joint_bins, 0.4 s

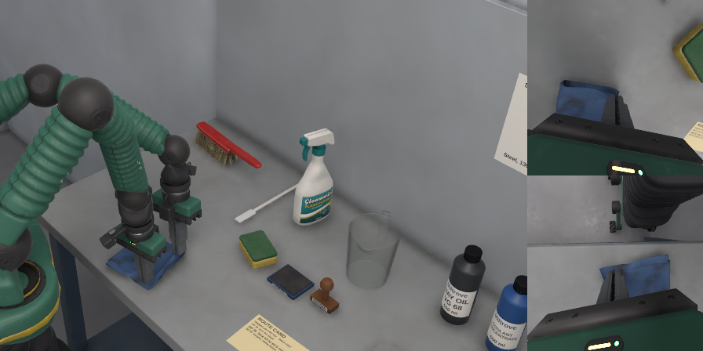R joints 21 30 21 137 -43 14 27, 373 -199 897, 8 2 -100, -20 98 0, 4. L joints -20 65 38 65 -31 58 -113, 480 -187 913, -7 -12 -99, 20 -97 10, 4. Torso joints 692. Base. Camera -319 -1213 2130, 58 55 -61, 72 -70 5

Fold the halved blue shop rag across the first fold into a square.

128 128 128 128 128 128 128 16 132 127 127 137 127 121 128 14 128 128 128 128
